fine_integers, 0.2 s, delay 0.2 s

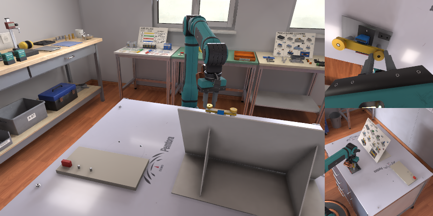R 504 166 93, 0 0 -100, 52 -85 0, 29. Base. Camera 1367 232 520, -84 -28 -47, -31 95 0
50384,16646,9262,-30212,-8565,-20,2901,0,0,0

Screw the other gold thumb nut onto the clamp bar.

50405,16627,9256,-30022,-9219,1,4401,0,-6,-1
